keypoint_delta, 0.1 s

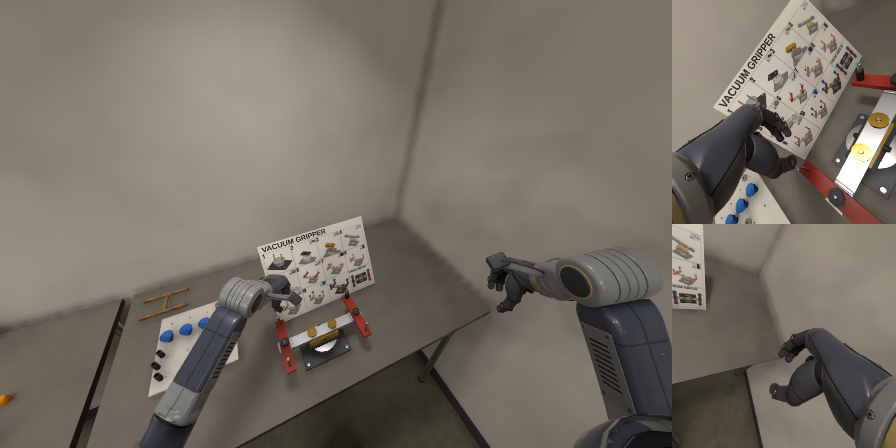R 365 436 298, 0 100 0, 33 0 94, 44, tips 15 18 124, 24 76 125, 6 76 125, -10 40 66, -22 39 59. L -164 605 394, 2 100 4, -10 4 -99, 29, tips 15 -25 124, 24 -69 126, 7 -69 125, -10 -40 66, -21 -39 59. Base. Camera 804, 0 61 79, 100 0 0

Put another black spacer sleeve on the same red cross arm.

R500500500499500496502500504t500500500i500500500m500501500r500500500l500500500 L454513482498501494499501503t500500500i500501500m500500500r500500500l500500500
